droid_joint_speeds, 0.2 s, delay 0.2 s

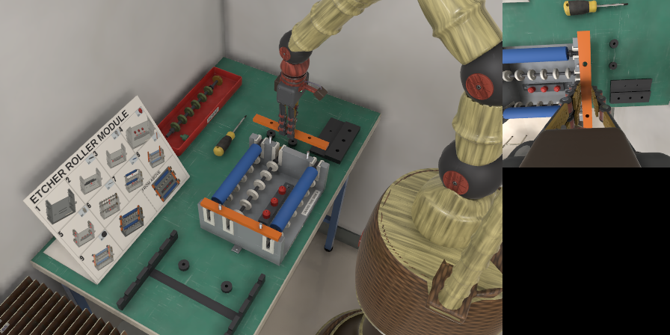R joints 18 9 38 99 -1 34 -17, 501 -155 172, 0 -1 -100, -1 -100 1, 21. Torso joints 361. Base. Camera 95 818 1232, 31 -57 -76, -88 -48 0

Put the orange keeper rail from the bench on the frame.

[0.00, 0.06, 0.04, -0.02, 0.00, -0.08, 0.00, 0.92, 0.000, 0.000, 0.000, 0.00]
